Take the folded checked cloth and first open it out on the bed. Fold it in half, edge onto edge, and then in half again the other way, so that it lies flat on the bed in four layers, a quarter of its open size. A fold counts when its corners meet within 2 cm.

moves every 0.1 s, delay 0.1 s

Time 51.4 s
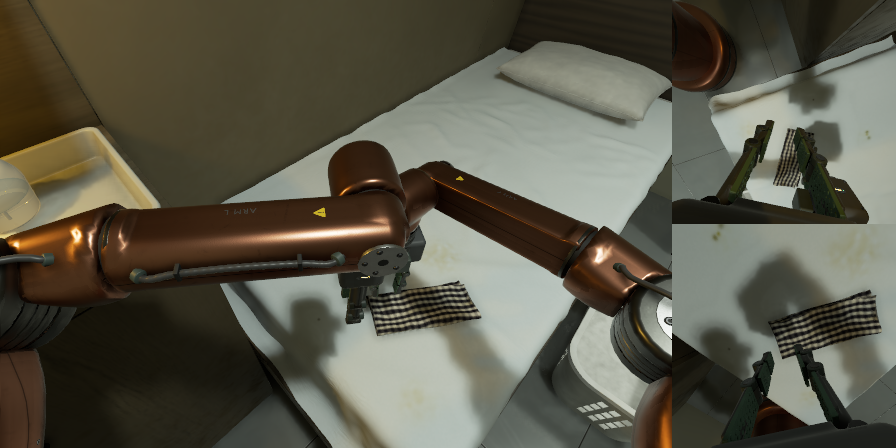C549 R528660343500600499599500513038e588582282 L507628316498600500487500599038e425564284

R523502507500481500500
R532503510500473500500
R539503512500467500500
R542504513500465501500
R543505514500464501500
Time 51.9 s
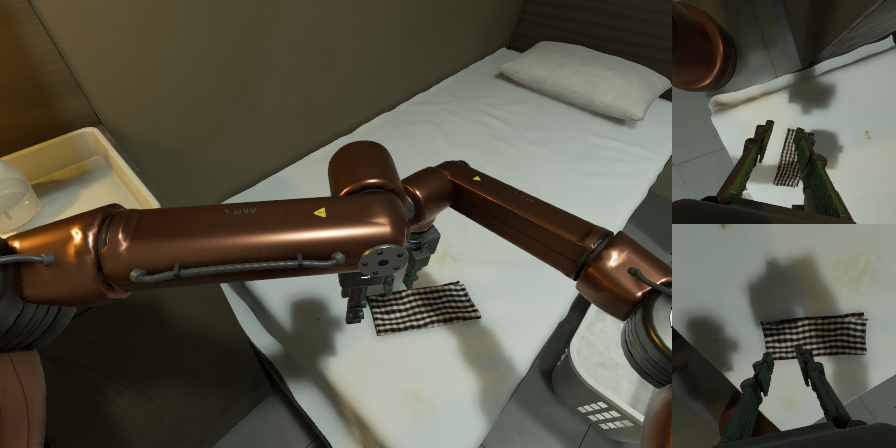C549 R539661346501600499590500543038e594584280 L507628317498600500487500599038e425564284

R542507514500463500497
R542508514500463500500e515508495
R542510513500462500496e513508496
R542512514500462500500
R541513514501462500497
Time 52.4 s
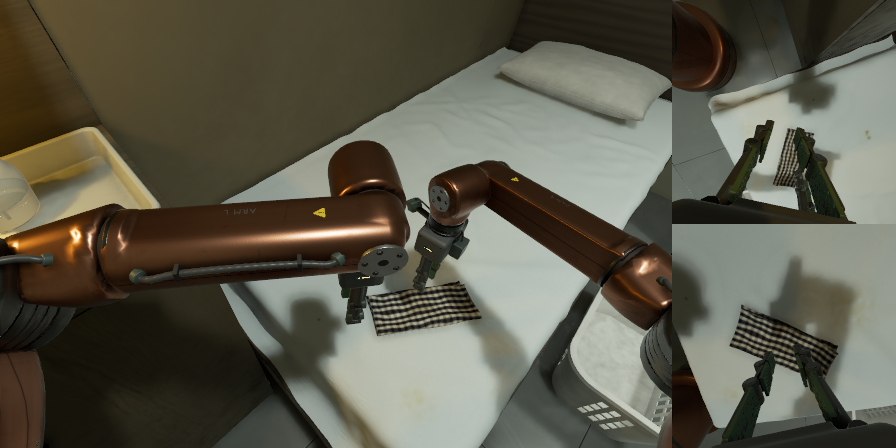C549 R556664351500600499559501581033e601588278 L507628316498600500487500599038e425563284

R540515514501463500500
R541516514501463500500
R540516514500463500500
R538515513500465500496
R532512511500470500500
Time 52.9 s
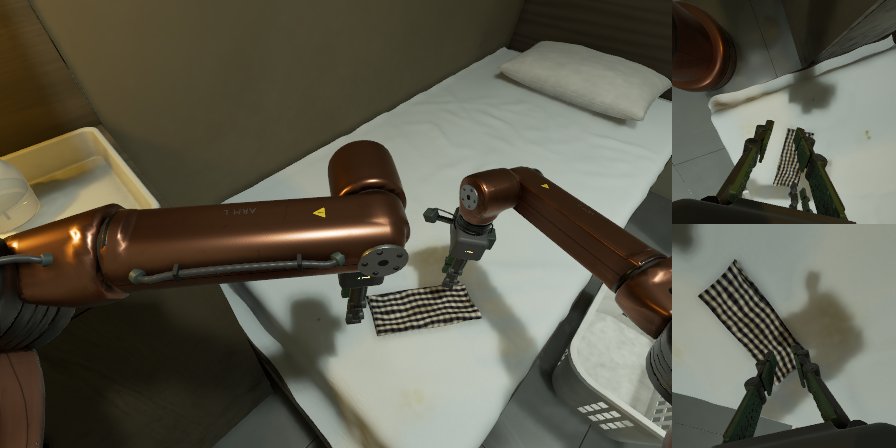C549 R571670357500600499512501599028e604594277 L507627316498600500487500599038e425563284

R525510508501477500500
R516506505501485500500
hold
hold
hold
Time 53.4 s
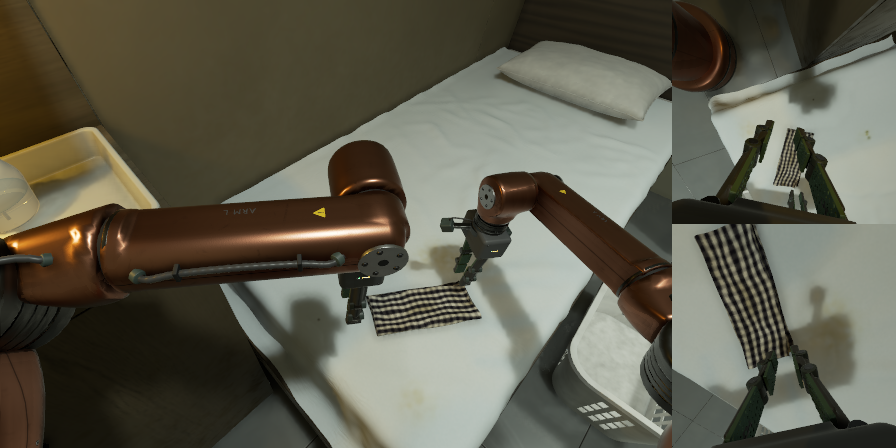C549 R579674360500600500487500599025e605597277 L507627316498600500487500599038e425563284

hold
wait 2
R500507499501500500500
R501516500502500500500
R502527500503501500500
R502532500504501500500
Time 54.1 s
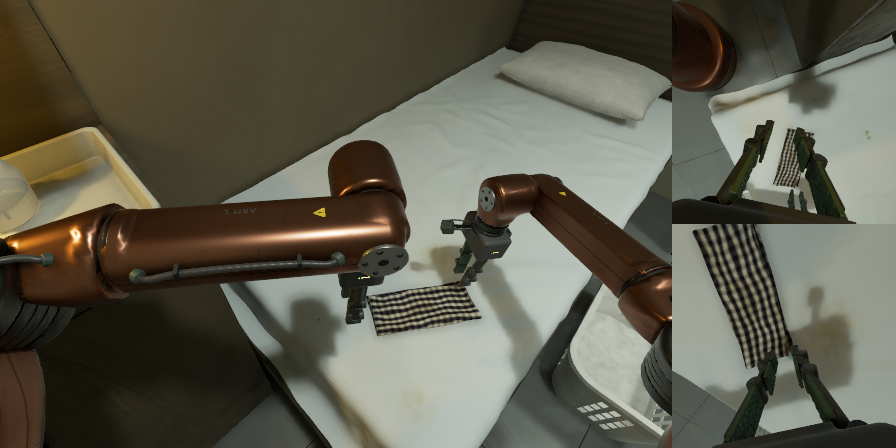C549 R580677360500600501486499599026e606599277 L507627316498600500487500599038e425564284

R501531500
R501525500503500500500
R501516500
R500508499501500500494
R500503498
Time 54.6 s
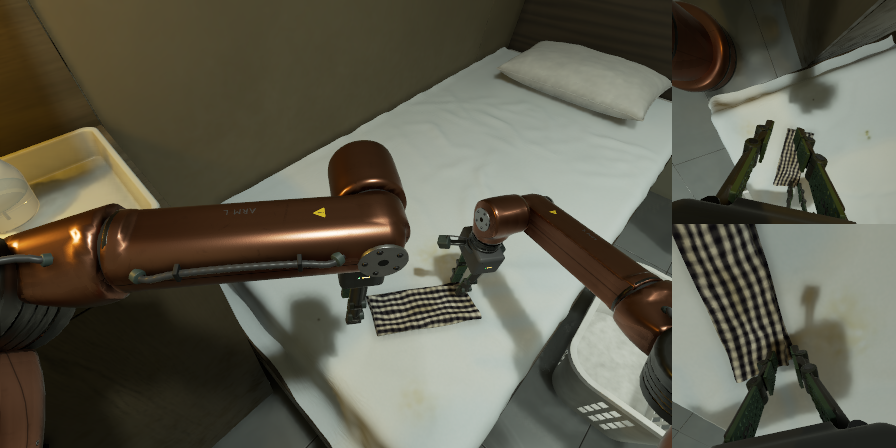C549 R580687360500600504487496599025e607603276 L507627316498600500487500599038e425563284

R500501497501500500490
R501501496
R501500496500500500495
R501499496
R501499496500500500496
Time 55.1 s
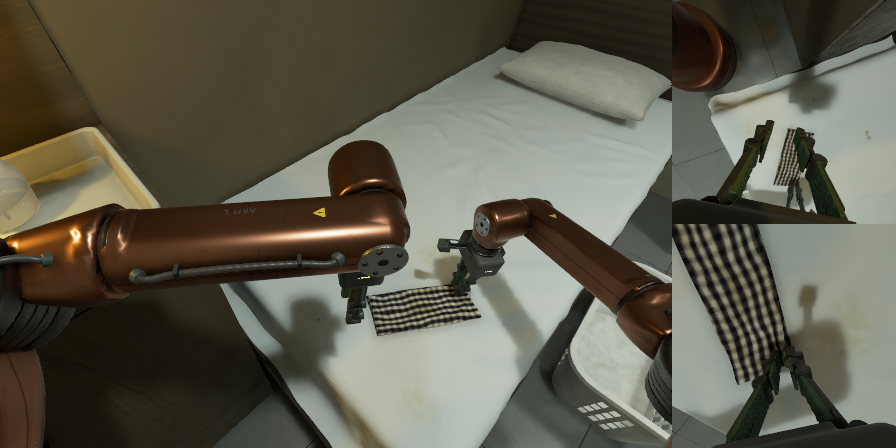C549 R580687359500600505487495599010e609602275 L507627316498600500487500599038e425564284

R501499496
R501499496
R500500496500500500495
R500500496
hold
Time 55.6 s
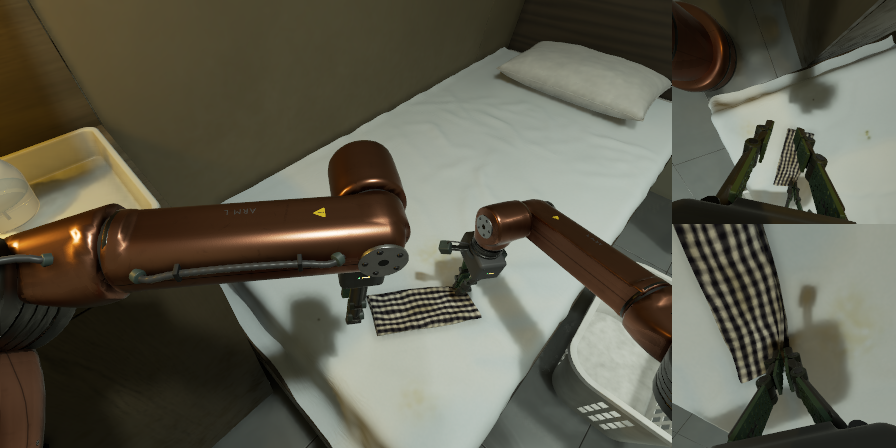C549 R581687357500600505487495599004e610602274 L507628316498600500487500599038e425564284

hold
R500499499
hold
hold
R500494500
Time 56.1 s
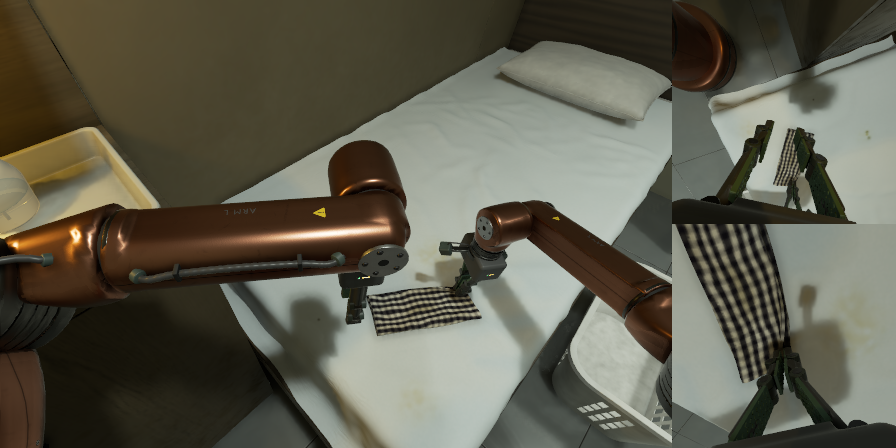C549 R581687357500600505487495599003e611601274 L507627316498600500487500599038e425564284

R500489501
R499485505
R498485507
R498490506
hold
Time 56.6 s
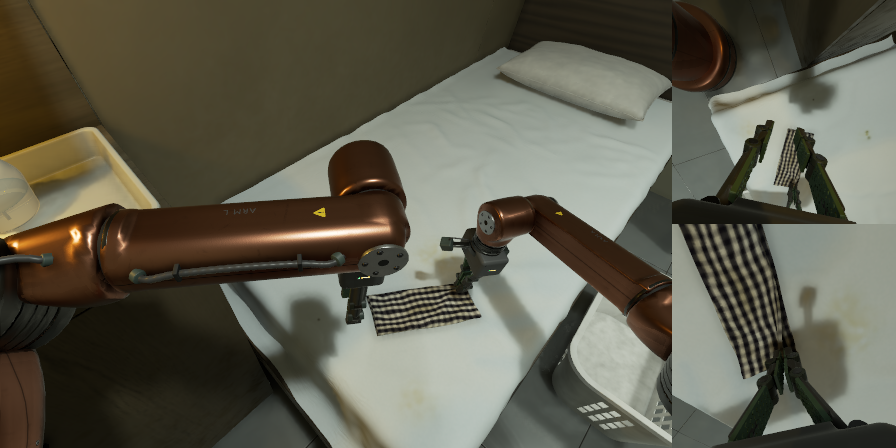C549 R581683358500600505487495599003e609600275 L507627316498600500487500599038e425564284

hold
hold
hold
R498504502
R497509503500500500512
R497509503
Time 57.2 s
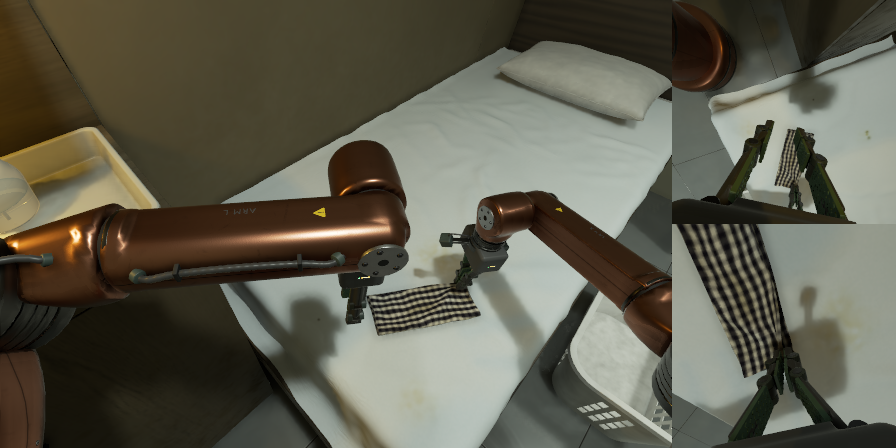C549 R580683359500600505487495599003e608601276 L507627316498600500487500599038e425564284

hold
hold
R500498500500500500515
R500488500
R499476499500501500519e501485498
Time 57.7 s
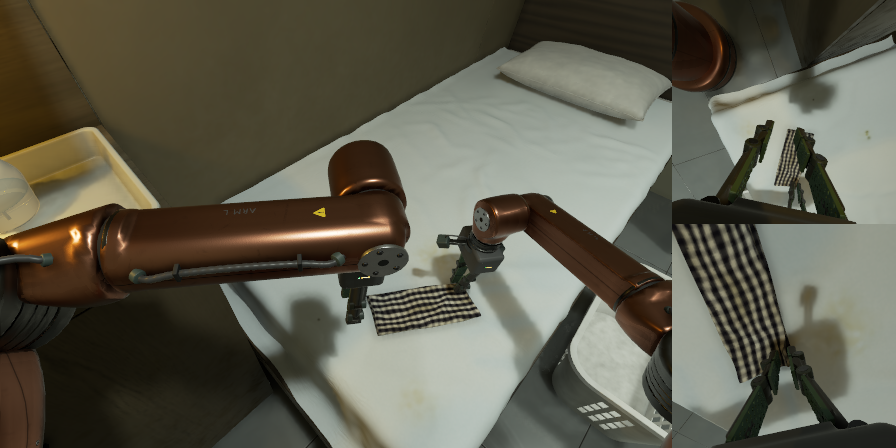C549 R580685360500600505487495599022e607601276 L507627316498600500487500599038e425564284

R492465497500507501500e500479498
R484462494499514501500 L500499499
R474469490499523501500
R466478488499529501500
R462484486498533501500
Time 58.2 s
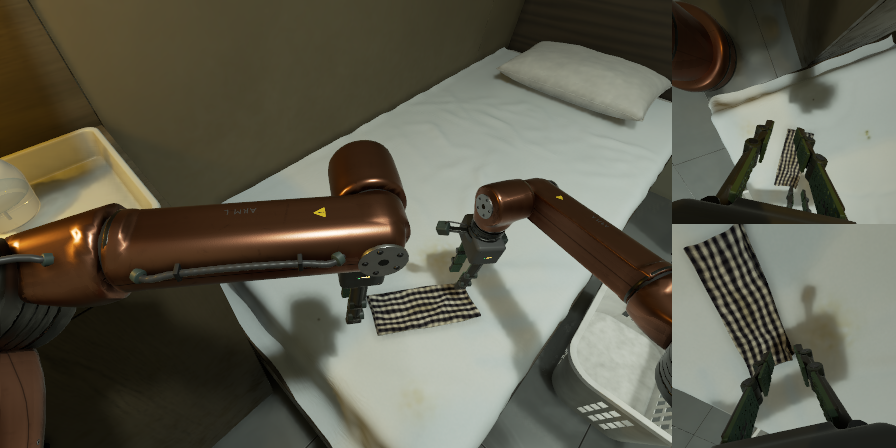C549 R574673359500600505503495600037e607594276 L507628316498600500487500599038e425564284

R460486486498535501500
R459487486498536501500
R459488485498536501500
R459488485498536501500
R459488485499536501500
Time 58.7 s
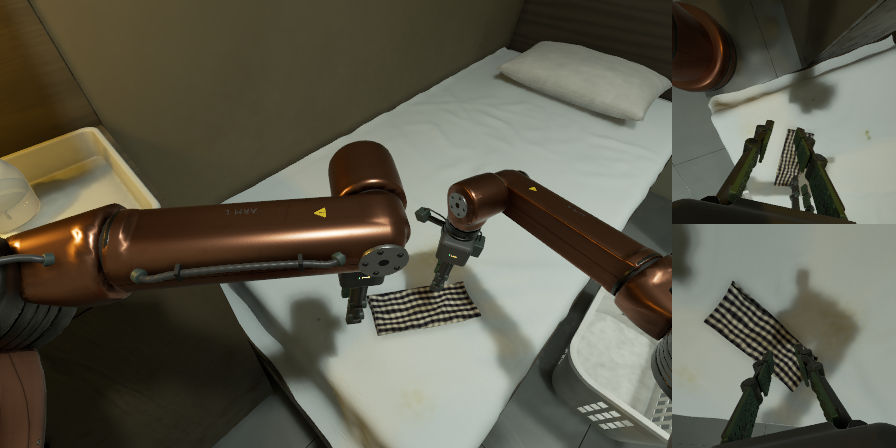C549 R559668353500600503548498588037e602590278 L507628316498600500487500599038e425564284

R459488485499536501500e484486505
R460488486499537501500
R459488486498536501500
R460488486498536501500
R460488485498535501500
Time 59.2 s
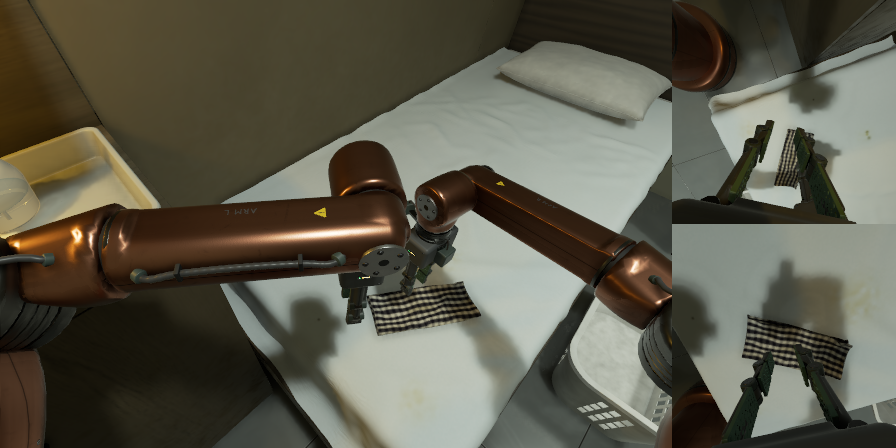C549 R543664348500600501584500554037e595585280 L507628316498600500487500599038e425564284

R462488486499534500500
R468490488499529500500
R476493491499522500500
R485496495499514500500
R493498497
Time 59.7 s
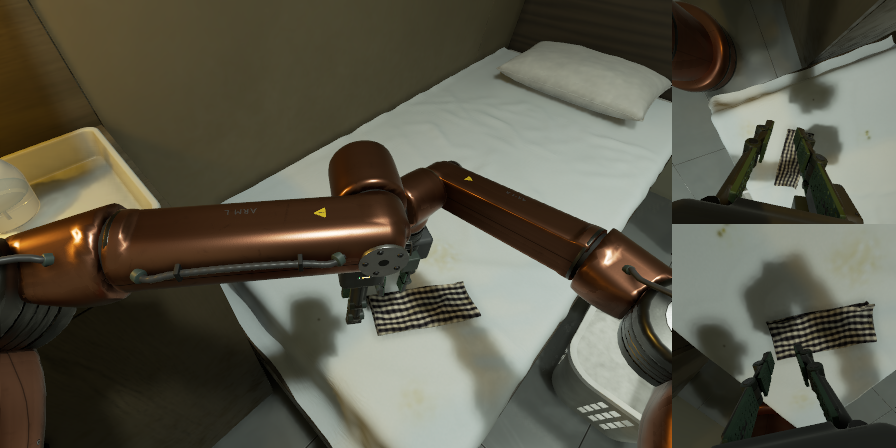C549 R530660343500600499599500517037e589582282 L507628316498600500487500599038e425564284

hold
hold
hold
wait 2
R508502502500500500497
R519505504500500500493
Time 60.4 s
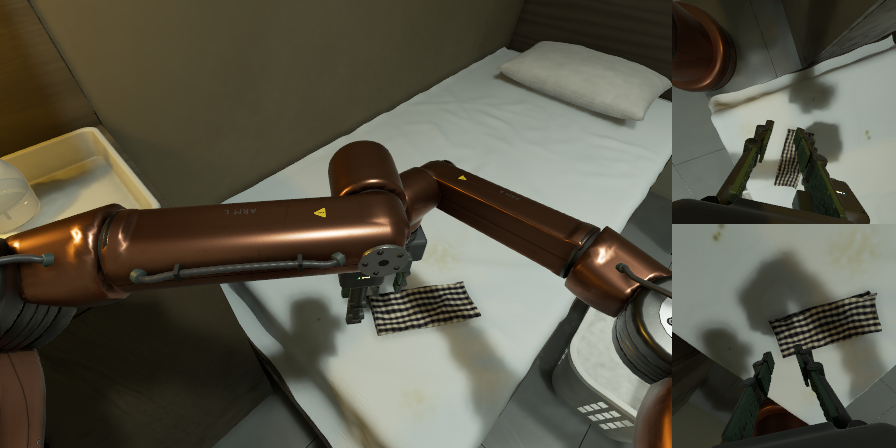C549 R529660343500600499599500513037e589582282 L507628316498600500487500599038e425564284

R535510508
R549514511501500500491
R559517513e530507489
R565518514501499500491
R567519514
